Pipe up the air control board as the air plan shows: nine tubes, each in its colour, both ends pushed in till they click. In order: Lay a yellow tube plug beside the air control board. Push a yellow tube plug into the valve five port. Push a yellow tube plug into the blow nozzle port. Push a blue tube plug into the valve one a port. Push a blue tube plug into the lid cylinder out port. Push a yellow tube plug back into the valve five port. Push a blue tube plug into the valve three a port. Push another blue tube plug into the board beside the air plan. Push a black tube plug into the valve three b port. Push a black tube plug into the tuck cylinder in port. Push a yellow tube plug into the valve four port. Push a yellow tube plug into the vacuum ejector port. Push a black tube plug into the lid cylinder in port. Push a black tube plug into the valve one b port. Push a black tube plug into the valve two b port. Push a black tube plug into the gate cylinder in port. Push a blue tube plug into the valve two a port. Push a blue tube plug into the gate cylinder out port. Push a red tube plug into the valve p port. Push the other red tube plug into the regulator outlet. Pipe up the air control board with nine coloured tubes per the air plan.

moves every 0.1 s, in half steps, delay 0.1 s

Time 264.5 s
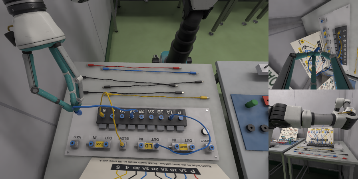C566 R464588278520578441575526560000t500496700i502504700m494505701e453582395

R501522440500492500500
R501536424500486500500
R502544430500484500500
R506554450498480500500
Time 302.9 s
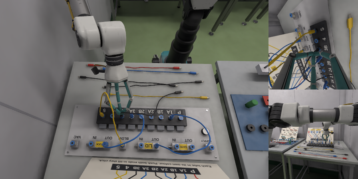C566 R487645292505582443573536558000t500497700i501503699m495504699e447578414

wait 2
R502500502
R502498502
R502494502
R500492502
R500490502
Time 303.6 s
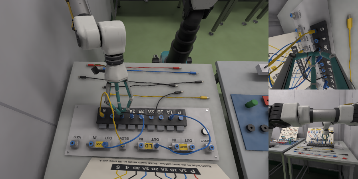C566 R487644292505582443573536558000t500497700i501503699m495504699e447578414

R502488502t500528487i469480481m531481482
R502486500t500520492i479485489m522486489
R502484500t500516494i484488492m517489492
R502496502t500519492i480486489m520486490
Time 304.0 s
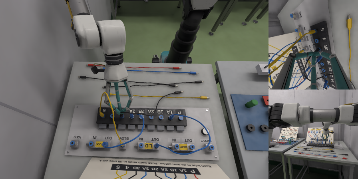C566 R487644292505583444573536558000t500497700i501504699m496505699e447578414

Rt500521491i478484488m522485488
Rt500520491m522484488
hold
hold
hold
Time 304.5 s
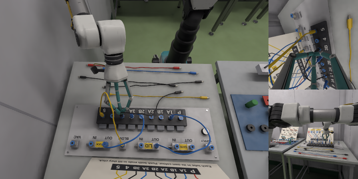C566 R487644292505582443573536558000t500497700i501505700m496505699e447578414

Ri479484488
R502500502t500512494i487488492m514489492
R502502502t500496498i503498497m499497497
R502502504t500483500i516505500m487504500
R501498506t500482501i517507501m485506501
R501496510m484507502
